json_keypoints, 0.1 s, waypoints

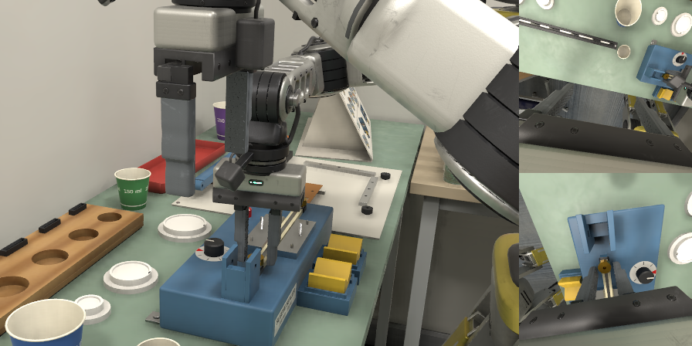R 336 146 906, 0 0 -100, 99 11 0, 29. L 302 394 1112, 0 0 -100, 0 -100 0, 110. Base. Camera 122 837 1261, 28 -90 -32, -95 -31 4
{"right": {"points": [336.5, 146.4, 1025.9, 312.0, 143.3, 906.0, 360.4, 148.7, 905.8]}, "left": {"points": [302.3, 393.7, 1232.1, 302.4, 328.6, 1112.2, 302.3, 458.6, 1112.1]}, "base": [0.0, 0.0, 0.000]}

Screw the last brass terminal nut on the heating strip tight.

{"right": {"points": [340.1, 147.9, 1025.9, 322.7, 130.1, 906.0, 357.3, 164.4, 905.8]}, "left": {"points": [302.6, 393.5, 1232.1, 302.7, 328.4, 1112.2, 302.5, 458.4, 1112.1]}, "base": [-0.6, 0.0, 0.000]}
